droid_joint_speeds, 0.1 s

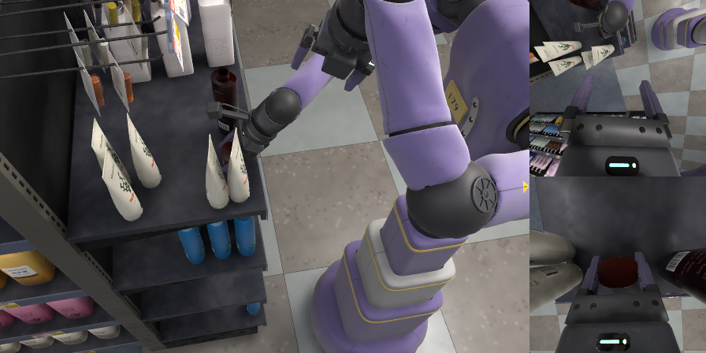R joints 38 32 -53 92 18 -65 -130, 459 -131 1077, 64 0 -77, 0 -100 0, 49. L joints 108 19 -62 96 -78 103 -32, 316 -18 1413, 19 -28 -94, -88 39 -29, 68. Torso joints 598. Camera 467 403 1863, -8 -51 -85, -99 17 0

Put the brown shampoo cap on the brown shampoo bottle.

[-0.02, 0.14, 0.03, 0.43, 0.04, -0.29, 0.09, 0.62, 0.00, 0.00, 0.00, 0.00, 0.00, 0.00, 0.00, 0.00, 0.000]
